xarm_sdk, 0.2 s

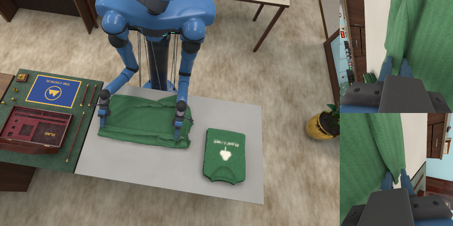R 483 -343 35, 79 -7 -61, 61 -5 79, 22. L 524 183 35, 78 -7 -62, -61 6 -79, 22. Base. Camera 917 108 1396, -39 1 -92, -7 100 4
right.set_servo_cartesian([483.1, -343.2, 35.0, 127.6, -0.2, 85.1])
right.set_gripper_position(198)
left.set_servo_cartesian([523.6, 183.5, 35.2, -128.0, 0.1, -95.1])
left.set_gripper_position(201)
base.move(0.0, 0.0, 0.0)

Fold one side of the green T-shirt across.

right.set_servo_cartesian([480.5, -343.0, 35.4, 127.8, -0.3, 85.1])
left.set_servo_cartesian([521.0, 183.6, 36.0, -127.9, 0.1, -95.0])
base.move(-0.1, 0.1, 0.0)
